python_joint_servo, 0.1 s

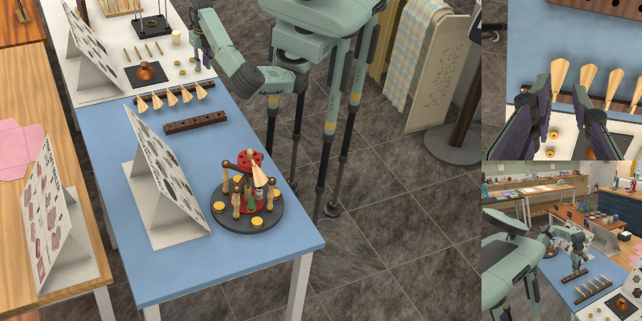R joints -7 115 60 118 53 100 -10, 384 -306 191, -1 -2 -100, 93 -38 0, 23. Torso joints 617. Base. Camera 1786 846 1430, -59 -41 -70, -58 81 2
arm.servo_j([-0.126, 2.011, 1.047, 2.062, 0.924, 1.751, -0.166])
arm.gripper.move(0.023)
torso.move(0.617)
base.move(0.000, 0.000, 0.000)

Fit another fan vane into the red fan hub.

arm.servo_j([-0.031, 1.980, 1.123, 2.087, 0.996, 1.683, -0.239])
